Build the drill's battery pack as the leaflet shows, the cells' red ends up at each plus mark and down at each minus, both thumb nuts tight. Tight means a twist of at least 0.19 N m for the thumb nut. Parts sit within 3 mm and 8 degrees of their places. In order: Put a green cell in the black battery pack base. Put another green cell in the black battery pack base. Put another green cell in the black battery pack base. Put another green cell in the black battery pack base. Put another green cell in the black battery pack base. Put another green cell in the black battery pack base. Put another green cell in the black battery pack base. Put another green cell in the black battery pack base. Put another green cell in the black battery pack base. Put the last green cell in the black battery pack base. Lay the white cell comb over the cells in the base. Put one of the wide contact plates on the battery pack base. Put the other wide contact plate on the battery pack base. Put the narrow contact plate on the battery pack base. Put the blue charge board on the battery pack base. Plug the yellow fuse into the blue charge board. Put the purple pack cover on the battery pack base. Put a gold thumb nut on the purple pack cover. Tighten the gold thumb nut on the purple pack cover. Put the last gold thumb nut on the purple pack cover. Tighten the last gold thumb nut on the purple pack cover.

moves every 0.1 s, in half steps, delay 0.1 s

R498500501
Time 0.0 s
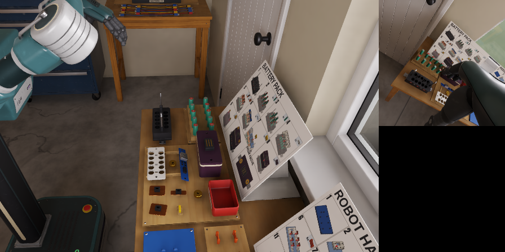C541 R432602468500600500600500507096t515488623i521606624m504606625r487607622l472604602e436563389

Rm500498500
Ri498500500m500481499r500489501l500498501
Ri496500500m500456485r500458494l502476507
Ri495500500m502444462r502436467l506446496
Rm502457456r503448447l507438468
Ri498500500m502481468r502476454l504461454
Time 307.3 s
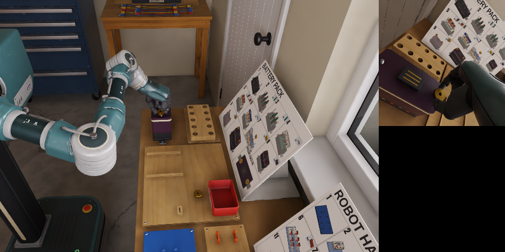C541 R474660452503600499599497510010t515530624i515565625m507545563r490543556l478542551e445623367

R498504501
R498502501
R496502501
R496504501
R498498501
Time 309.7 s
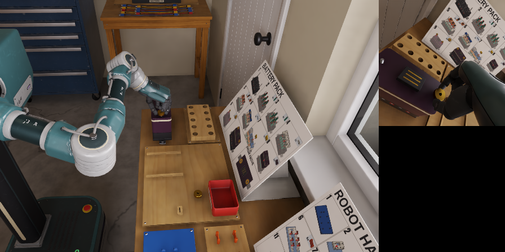C541 R475661452503600499599497510010t515530624i515565625m507545563r490543556l478542551e445624366

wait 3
Rt501505499i501495499m500500501r500500501l500500501
Rt500496500i500504500m500500502r500499502
Rt498495500i501505500m500500503l500499502
Rt493496500i506503500r500499502l501499502
Rt488501500i512499500m500500502r500500502l501499502
R497498503t486506500i514494500m500500502r500500502
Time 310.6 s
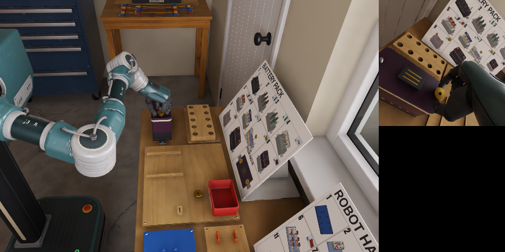C541 R475661451503600499599497510016t509526624i521569625m507545566r490541559l478541554e445624366

Rt489508500i510492500l500500501
Rt497509500i503492499m500500502r500500501l500500501
R499498503t504510499i496490498r500500501l500500501
Rt508511499i494490498
Rt508506500i495493499r500500501
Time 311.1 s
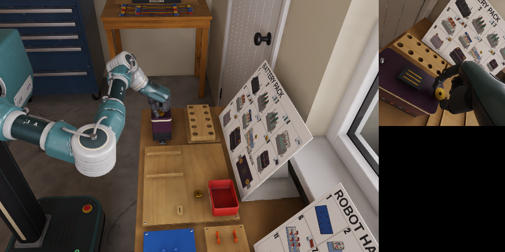C541 R475661452503600499599497510000t501537624i528559625m507545568r490541561l478541555e445624367

Rt508505499i496494498l501500501
Rt509505499i496494497m500500501
Rt510505498i495494497
Rt510505498i494494497
Rt511506498i494494497
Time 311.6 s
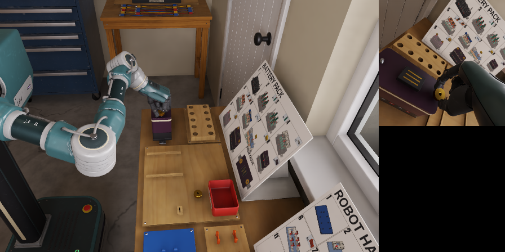C541 R475661452503600499599497510005t506534624i524562625m507545569r490541561l479541556e445624367

Rt511507497i494493497
Rt510508497i495492497
Ri496491497
Rt504499500i497501500r500500501
Rt502496500i499504500
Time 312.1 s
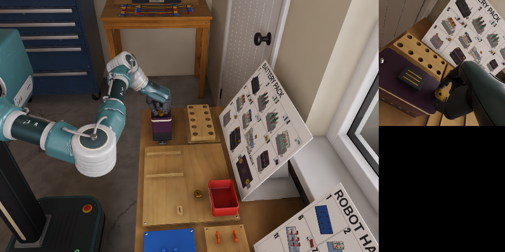C541 R475661452503600499599497510010t514530624i515565625m507545569r490541562l479541556e445624367

Rt501495500i500505500
Rt496497500i503503500
Rt490500500i509500500
Rt485505500i513495500
Rt487507500i513493500
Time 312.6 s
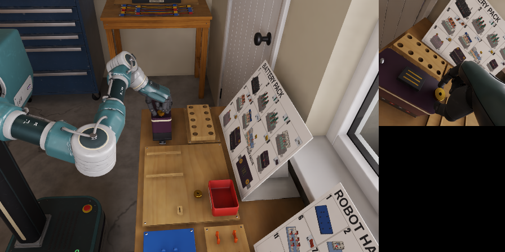C541 R475661452503600499599497510014t506527624i524568625m507545569r490541562l479541556e445624367

Rt494508500i507492500
Rt502509500i499491499
Rt507511499i494489498
Rt509507500
hold
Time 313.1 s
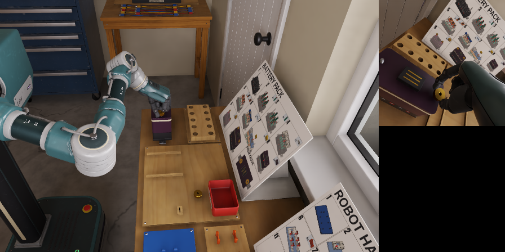C541 R475661452503600499599497510001t502536624i528559625m507545569r490541562l479541556e445624367

Rt509505499i496494497
Rt509505498i495494497
Rt510505498i493495497
Rt511506498i493494497
Rt511507498i493493497
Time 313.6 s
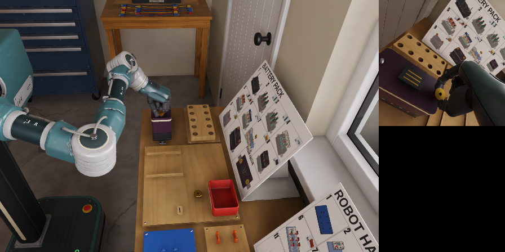C541 R475661452503600499599497510007t506533624i522563625m507545569r490541562l479541556e445624367

Rt511508497i495492497
Ri496491497
Rt505500500i497500500
Rt502498500i498502500
Rt501496500i499504500
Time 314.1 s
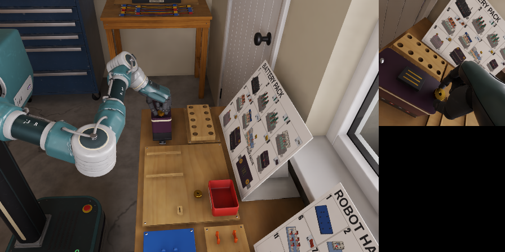C541 R475661452503600499599497510012t514529624i515567625m507545569r490541562l479541556e445624367

Rt499496500i502503500
Rt493498500i507501500
Rt488503500i513497500
Rt486507500i514494500
Rt490508499i509493499
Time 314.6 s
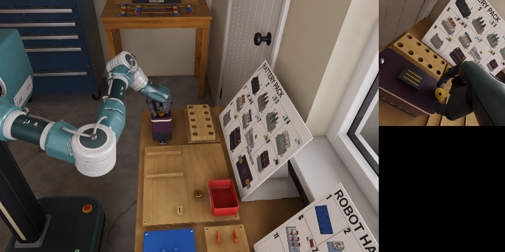C541 R475661452503600499599497510012t503528624i527566625m507545569r490541562l479541556e445624367

Rt498509499i502492499
Rt505510499i496490498
Rt508510499i494489498
Rt509506500i495493498
hold
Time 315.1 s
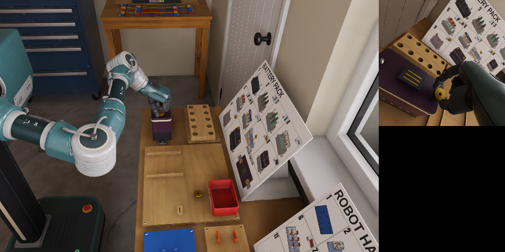C541 R475661452503600499599497510001t502536624i528560625m507545569r490541562l479541556e445624367

Rt509505499i495494497
Rt510505498i494494497
Rt511505498i493494497
Rt512506498i494493498
Rt511508497i494492497
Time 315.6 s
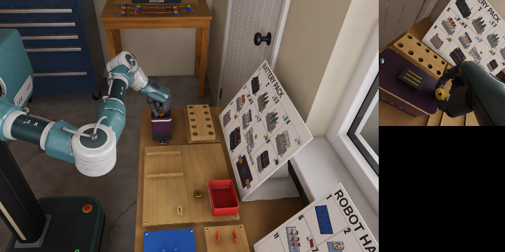C541 R475661452503600499599497510008t507532624i521564625m507545569r490541562l479541556e445624367

Rt510509497i495491497
Rt509510497
Rt504499500i498501500
Rt502496500i499504500
Rt500496500i501504500
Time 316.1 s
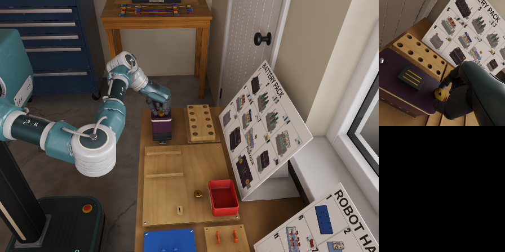C541 R475661452503600499599497510013t514528624i515567625m507545569r490541562l479541556e445624366

Rt495497500i505502500
Rt489501500i511498500
Rt486505500i514494500
Rt488508500i512493500
Rt495509499i504492499
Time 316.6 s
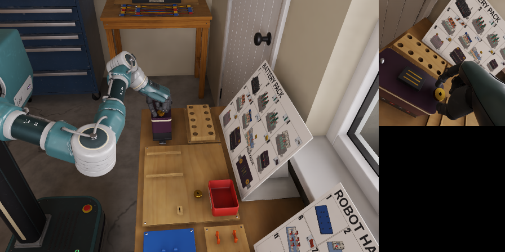C541 R475661452503600499599497510010t501530624i530565626m507545569r490541562l479541556e445624367

Rt503510499i498491498
Rt508511499i494489497
Rt509506500i495493498
hold
Rt509505499i495494498
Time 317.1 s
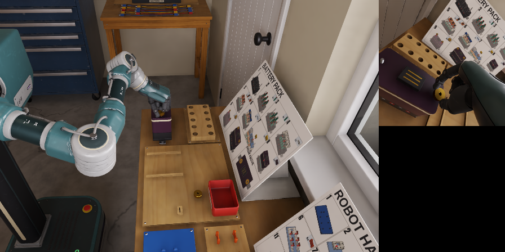C541 R475661452503600499599497510002t502536624i528560625m507545569r490541562l479541556e445624367

Rt510505499i495494498
Rt510505498i494494497
Rt511506498i494494497
Rt511507497i494493497
Rt510508497i495492497
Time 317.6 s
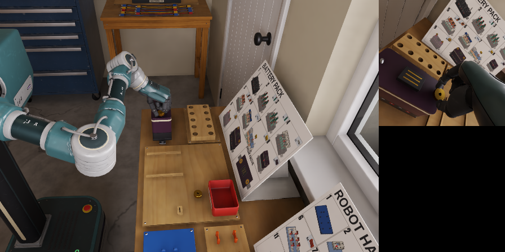C541 R475661452503600499599497510007t509532624i522563625m507545569r490541562l479541556e445624367

Rt508509497i496491497
Rt503499500i496501500
Rt502496500i498503500
Rt501495500i500505500
Rt498496500i503503500
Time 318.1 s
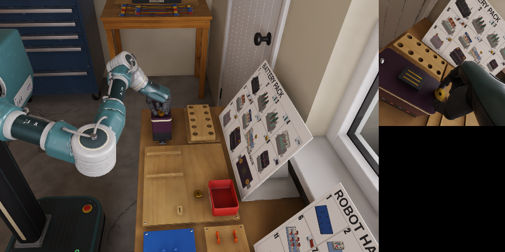C541 R475661452503600499599497510014t515528624i515568625m507545569r490541562l479541556e445624367

R498500501t491499500i508501500
Rt486504500i513496500
Rt486507500i513493500
Rt492508500i508492500
Rt500509500i500491499
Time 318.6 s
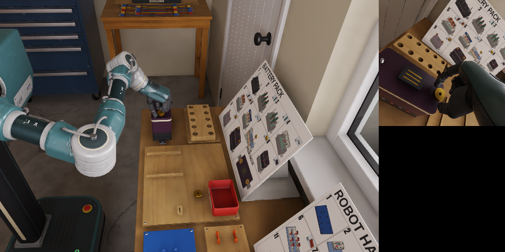C541 R475661452503600499599497510008t499531624i531563625m507545569r490541562l479541556e445624366

Rt507511499i495490498
Rt508510498i494490497
Rt508505499i495494498
hold
Rt509504499i495494497
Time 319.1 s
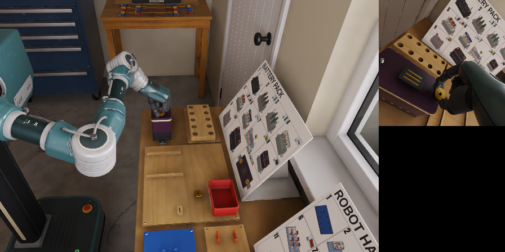C541 R475661452503600499599497510002t503536624i527560625m507545569r490541562l479541556e445624367

Rt510505498i495494497
Rt511505498i494494497
Rt511506498i494493498
Rt510508498i494492498
Rt509509497i495491497
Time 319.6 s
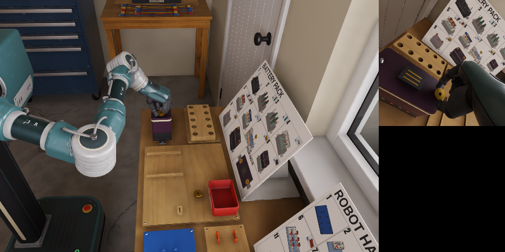C541 R475661452503600499599497510009t511531624i520564626m507545569r490541562l479541556e445624366

hold
Rt503498499i498502499
Rt501495500i499505500
Rt499495500i501504500
Rt494498500i506502500
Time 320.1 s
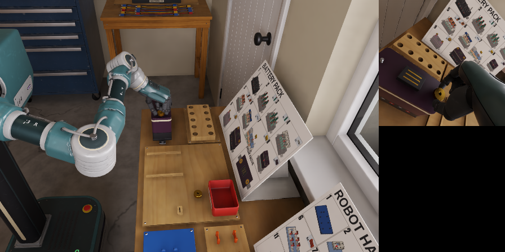C541 R475661452503600499599497510014t515528624i515568625m507545569r490541562l479541556e445624366

Rt488502500i511498500
Rt485506500i513494500
Rt489508500i510492500
Rt497509500i504492499
Rt504510499i497490498
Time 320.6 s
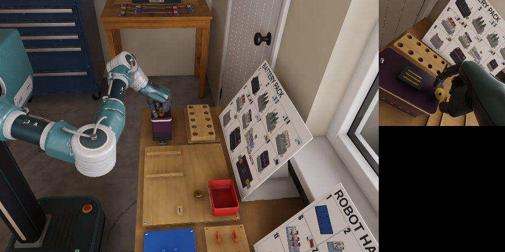C541 R475661452503600499599497510005t499533624i531562625m507545569r490541562l479541556e445624366

Rt508510499i494490498
Rt509506499i495493498
hold
Rt509505499i495494497
Rt509505499i494494498
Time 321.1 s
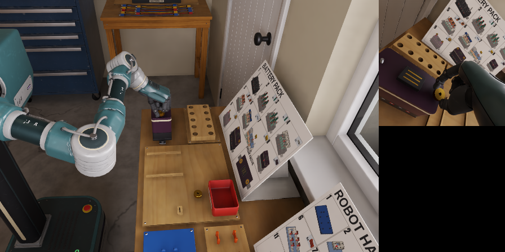C541 R475661452503600499599497510002t503536624i527560625m507545569r490541562l479541556e445624366

Rt511505498i494494497
Rt511506498i494493497
Rt511507498i494492497
Rt510508497i494491497
Rt509509497
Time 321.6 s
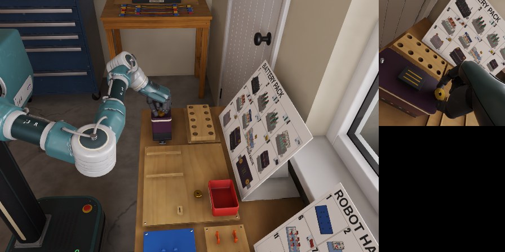C541 R475661452503600499599497510010t511530624i518565625m507545569r490541562l479541556e445624366

Rt504499500i497500500
Rt502497500i499503500
Rt501496500i500504500
Rt497497500i504503500
R499500503t491500500i510499500
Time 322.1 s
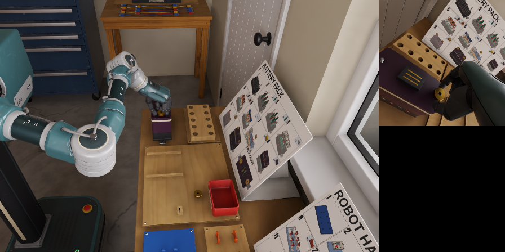C541 R475661452503600499599497510016t514526624i516569625m507545569r490541562l479541556e445624366

Rt486505500i514495500
Rt487507500i513493500
Rt494508499i506492499
Rt502510499i499491498
Rt507511499i494490498
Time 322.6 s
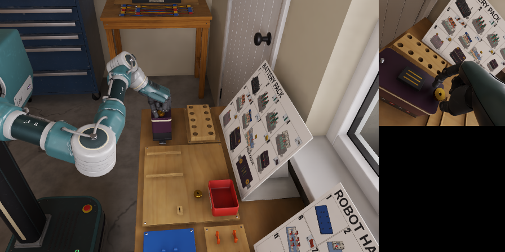C541 R475661452503600499599497510003t500535624i530560625m507545569r490541562l479541556e445624367

Rt509507500
Ri495493498
Rt509505499i495494497
Rt510506499i495494497
Rt510506498i494494497
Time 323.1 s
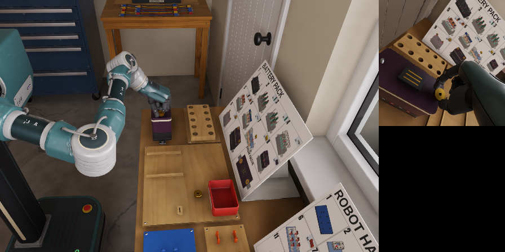C541 R475661452503600499599497510004t503534624i526561625m507545569r490541562l479541556e445624367

Rt511507497i494493497
Rt511507497i494493497
Rt510508497i495492497
Rt508509497i496491497
Rt503500500i496500500
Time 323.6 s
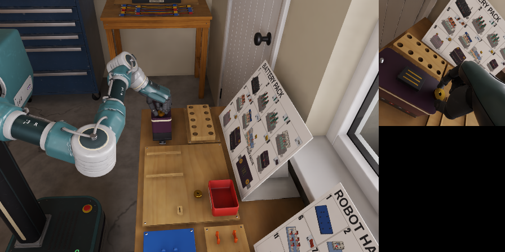C541 R475661452503600499599497510009t514531624i517565625m507545569r490541562l479541556e445624366

Rt502497500i498503500
Rt501495500i499505500
Rt499496500i502503500
Rt493499500i507501500
Rt487503500i512497500
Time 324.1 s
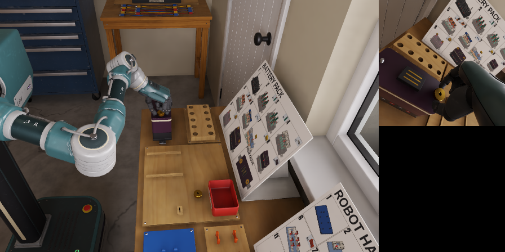C541 R475661452503600499599497510016t513526624i518569625m507545569r490541562l479541556e445624367

Rt485507500i513493500
Rt490508500i509492500
Rt498509499i502492499
Rt506510499i496490498
Rt508510499i494490498
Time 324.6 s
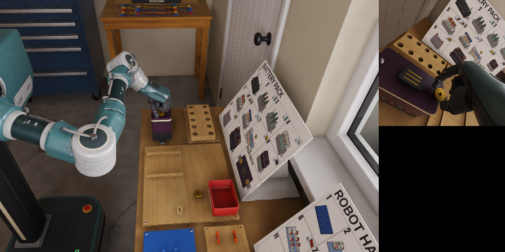C541 R475661452503600499599497510001t501536624i529559625m507545569r490541562l479541556e445624367

Rt508506500i495493498
Rt509505500i496494498
Rt509505499i495495497
Rt510505498i495495497
Rt510505498i494494497
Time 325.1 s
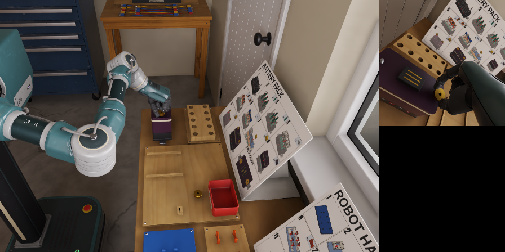C541 R475661452503600499599497510004t504534624i525562625m507545569r490541562l479541556e445624367

Rt511506497i494493497
Rt510507497i494493497
Rt509508497i495492497
Rt508509498
Rt503498500i498502500
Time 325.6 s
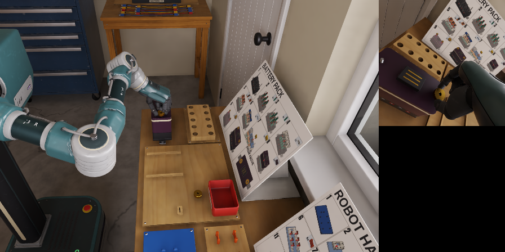C541 R475661452503600499599497510009t513531624i516565625m507545569r490541562l479541556e445624367

Rt502495500i499505500
Rt500495500i500505500
Rt496497500i505502500
Rt489501500i511498500
Rt485506500i514494500
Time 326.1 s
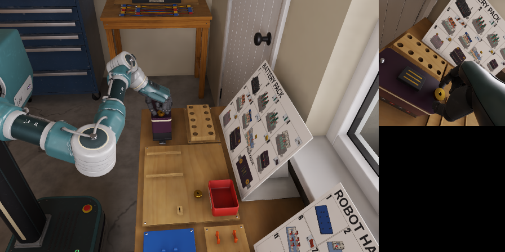C541 R475661452503600499599497510016t511526624i520569625m507545569r490541562l479541556e445624367

Rt487508500i512493500
Rt495509500i504493500
Rt503510500i497491499
Rt508511499i494489498
Rt509506499i495492498
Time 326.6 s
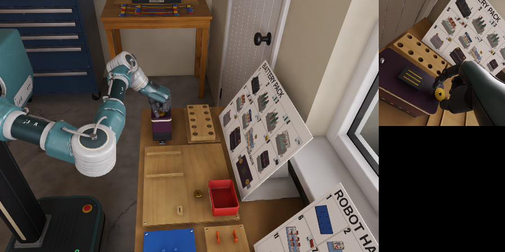C541 R475661452503600499599497510001t501537624i528559625m507545569r490541562l479541556e445624367

Rt509505499i496494498
Ri496494497
Rt509505499i495495497
Rt510505498i494494497
Rt511506498i493494498
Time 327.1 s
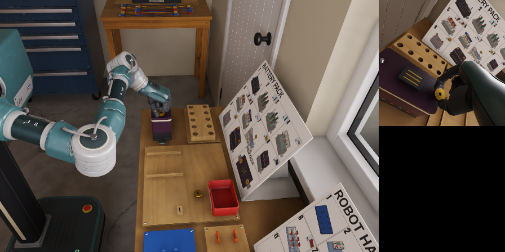C541 R475661452503600499599497510005t504534624i524562625m507545569r490541562l479541556e445624367

Rt512507498i494493498
Rt511508497i495492497
Ri496491497
Rt505499499i497500499
Rt503497500i499503500
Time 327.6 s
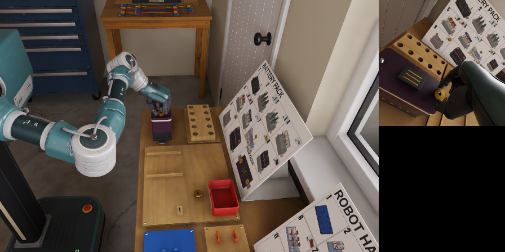C541 R475661452503600499599497510011t514530624i515565625m507545569r490541562l479541556e445624367

Rt502496500i500505500
Rt498497500i503503500
Rt491499500i508500500
Rt486504500i513496500
Rt486507500i513493500
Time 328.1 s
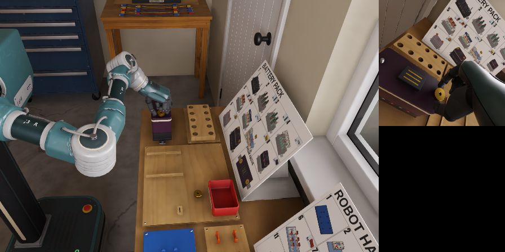C541 R475661452503600499599497510015t507527624i523568625m507545569r490541562l479541556e445624367

Rt492508500i507493500
Rt500509500i500491499
Rt506511499i495490498
Rt508510499i494490497
Rt508506499i495493498
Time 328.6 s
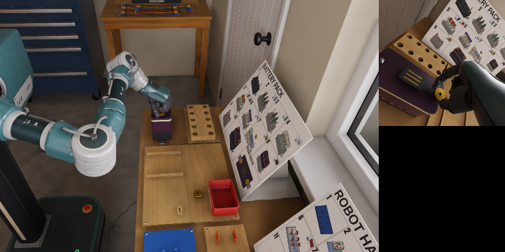C541 R475661452503600499599497510001t501536624i528559625m507545569r490541562l479541556e445624367

Rt509505499i496494498
Rt509505499i495494498
Rt510505498i494494497
Rt511506498i494494497
Rt512507498i494493497
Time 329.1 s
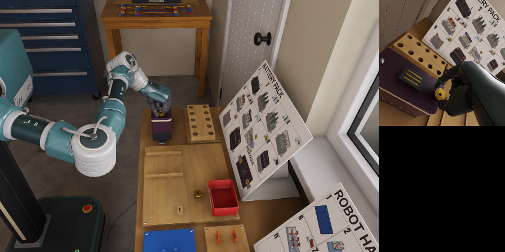C541 R475661452503600499599497510007t506532624i523563626m507545569r490541562l479541556e445624367

Rt511508497i495492497
Rt510509497i495491497
hold
Rt504499500i498502500
Rt502496500i500504500
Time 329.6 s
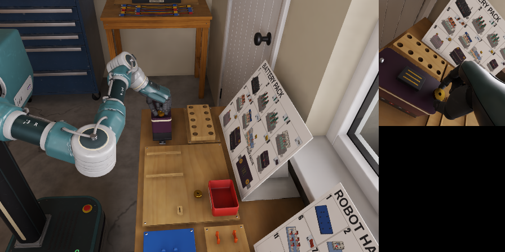C541 R475661452503600499599497510011t514529624i515566625m507545569r490541562l479541556e445624366

Rt500496500i501504500
Rt495498500i506502500
Rt488502500i511498500
R498500501t485506500i514494500
Rt489508500i510492500
